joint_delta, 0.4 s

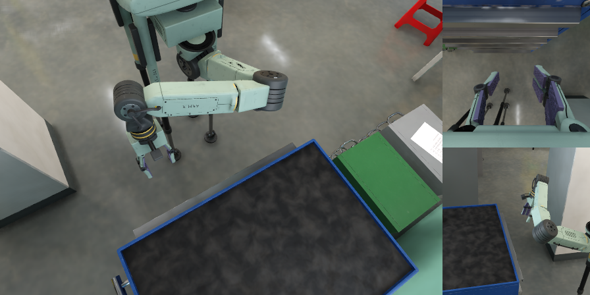R joints -15 114 65 114 73 105 -104, 534 -290 992, 26 0 -97, 0 -100 0, 66. Torso joints 567. Camera 837 -306 1710, -33 26 -91, 51 86 6

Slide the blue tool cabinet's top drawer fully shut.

done
